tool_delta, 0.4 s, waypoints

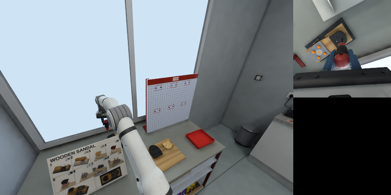R -340 559 658, 0 100 0, -99 0 -12, 31. Base. Camera 843, 0 43 90, 100 0 0

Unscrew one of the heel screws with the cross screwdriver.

R500501496500500488491
